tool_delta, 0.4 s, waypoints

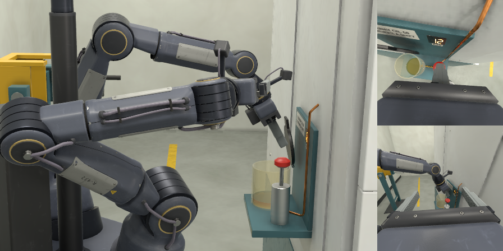R 102 242 1267, 28 7 96, 96 -12 -27, 110. L 237 426 1507, 49 87 2, 6 -1 -100, 0. Camera 1542, 0 25 97, 100 -1 0

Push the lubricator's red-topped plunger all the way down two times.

R501499499500500500500 L485500541500500500500
